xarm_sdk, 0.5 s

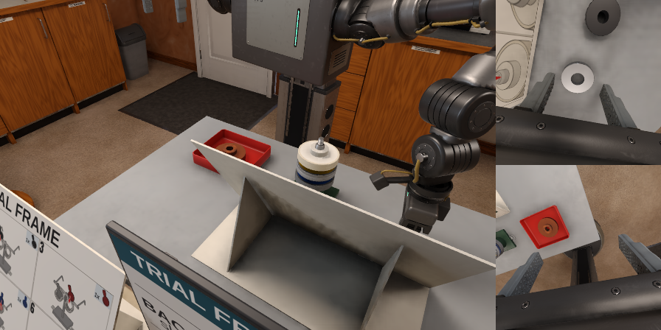R 455 -77 370, 0 0 -100, 0 -100 0, 110. L 395 548 35, 0 0 -100, -97 -26 0, 66. Camera 921 571 553, -59 -50 -63, -65 76 1
right.set_servo_cartesian([455.1, -77.4, 370.3, 180.0, 0.0, 0.0])
right.set_gripper_position(850)
left.set_servo_cartesian([395.0, 547.6, 35.4, 180.0, 0.0, -75.0])
left.set_gripper_position(512)

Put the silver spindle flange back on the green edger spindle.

right.set_servo_cartesian([455.2, -77.5, 370.3, 180.0, 0.0, 0.0])
left.set_servo_cartesian([395.4, 547.5, 28.1, 180.0, 0.0, -75.0])
